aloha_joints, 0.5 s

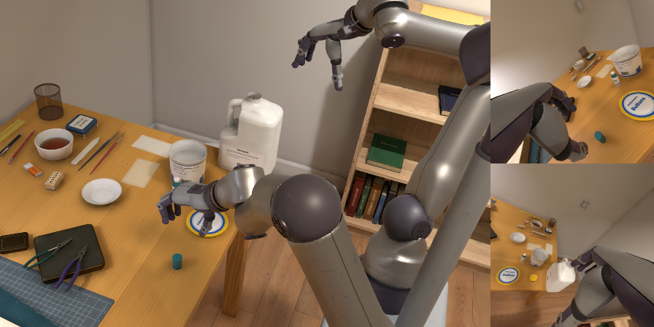R joints -34 -20 108 -49 84 60, 306 -348 463, 0 0 -100, 86 -50 0, 106, tips 16 -12 136, 28 115 137, 5 116 138, -18 116 134. L joints -33 31 128 -116 31 123, 489 -43 181, 14 -2 -99, -97 22 -14, 62, tips 17 -11 137, 26 -89 138, 5 -91 138, -15 -92 134. Camera 150 735 1054, 21 -75 -63, -94 -34 8
[-0.581, 0.545, 2.232, -2.030, 0.548, 2.152, 0.59, 0.017, -0.011, 0.137, 0.026, -0.089, 0.138, 0.005, -0.091, 0.138, -0.015, -0.092, 0.134, -0.592, -0.352, 1.889, -0.859, 1.471, 1.043, 1.00, 0.016, -0.012, 0.136, 0.028, 0.115, 0.137, 0.005, 0.116, 0.138, -0.018, 0.116, 0.134]

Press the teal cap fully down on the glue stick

[-0.449, 0.794, 2.198, -2.431, 0.688, 2.522, 0.49, 0.016, -0.015, 0.137, 0.026, -0.084, 0.138, 0.005, -0.086, 0.139, -0.015, -0.085, 0.134, -0.592, -0.351, 1.888, -0.859, 1.471, 1.042, 1.00, 0.016, -0.012, 0.136, 0.028, 0.115, 0.137, 0.006, 0.116, 0.138, -0.018, 0.116, 0.134]
